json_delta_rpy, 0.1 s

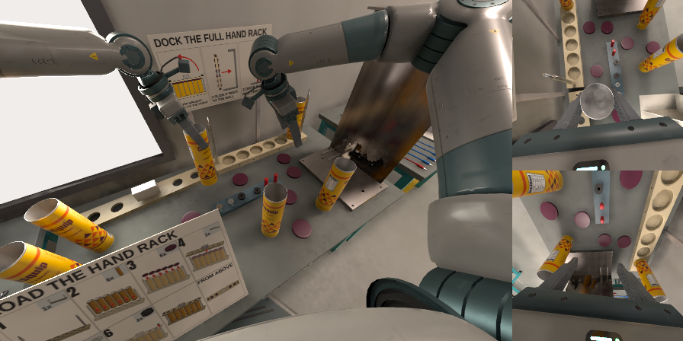R 594 -236 277, 8 -41 -91, 99 12 3, 96. L 615 71 286, 10 -32 -94, -94 -33 2, 62. Base. Camera 135 -16 624, 66 -14 -73, -21 -98 0

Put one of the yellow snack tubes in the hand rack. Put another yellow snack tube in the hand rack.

{"right": {"position": {"x": -25.6, "y": 12.9, "z": -0.6}, "rotation": {"roll": 0.4, "pitch": 0.4, "yaw": -4.2}}, "left": {"position": {"x": 14.0, "y": -20.8, "z": -0.6}, "rotation": {"roll": 0.4, "pitch": 0.1, "yaw": 7.5}, "grip": 0.41}}
